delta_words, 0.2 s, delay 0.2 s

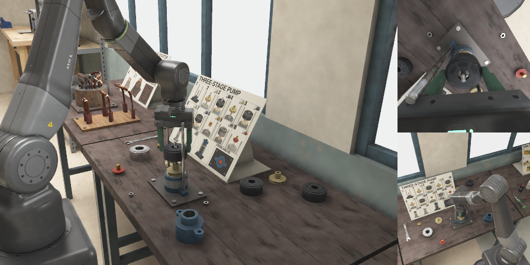R -71 457 1029, 0 100 0, -99 0 11, 72. Base. Camera 606, 0 37 93, 100 0 0

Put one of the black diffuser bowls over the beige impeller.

R down 32 close 10 B500500500
